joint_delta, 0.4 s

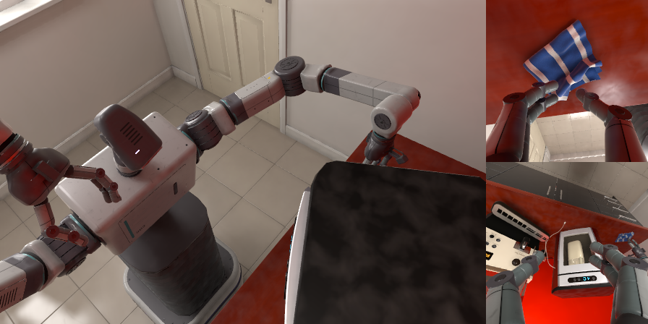R joints 167 46 -63 108 135 -115 -24, 339 -160 1362, 47 17 -87, -34 94 0, 69, tips 0 -44 146, 12 43 146, -12 43 147. L joints 137 73 -107 80 -83 103 -95, 579 498 981, -1 -1 -100, -21 -98 1, 26, tips 0 22 146, 12 -21 146, -12 -21 147. Torso joints 128. Camera 763 -191 1868, -46 42 -78, 75 65 -9

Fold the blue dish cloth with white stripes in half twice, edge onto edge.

R500500500500500500500501t500500500i500500500m500500500 L501504502505494499524499t500499500i500500500m500500500
